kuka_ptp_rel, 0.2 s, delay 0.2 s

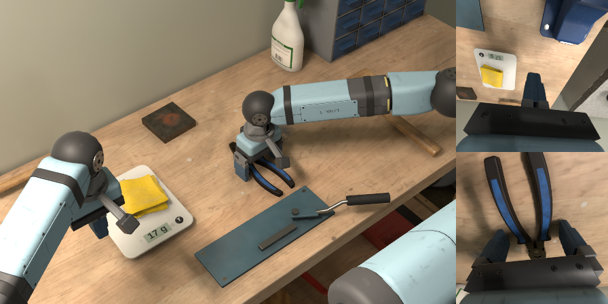R joints 82 28 -94 78 -95 81 -132, 690 -167 17, 0 0 -100, -5 100 0, 90. L joints 98 48 -88 102 97 -97 55, 590 268 227, 0 0 -100, 0 100 0, 0. Torso joints 272. Camera -46 441 1035, 57 -40 -72, -60 -80 -2

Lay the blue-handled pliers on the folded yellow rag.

R: GRIP(49.7)
